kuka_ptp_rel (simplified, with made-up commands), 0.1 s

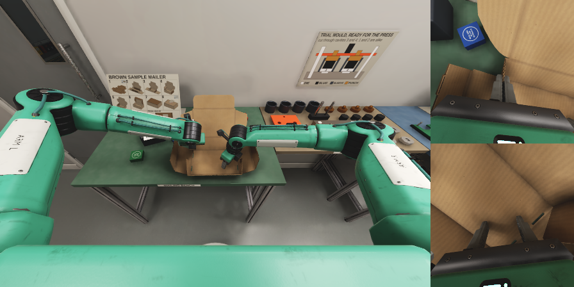R joints 78 30 -100 104 71 -68 26, 545 -63 16, 11 13 -99, 78 -62 0, 58. L joints 93 27 -115 107 52 -73 98, 622 115 71, 51 13 -85, 13 -99 -8, 3. Torso joints 687. Base. Head 0 48. Camera 131 -1 616, 67 0 -74, 0 -100 0

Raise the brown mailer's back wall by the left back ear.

R: GRIP(58.3)
L: PTP_REL {A1 -0.74, A2 -0.20, A3 -0.72, A4 1.60, A5 -4.57, A6 -1.69, A7 3.40}
L: GRIP(3.7)
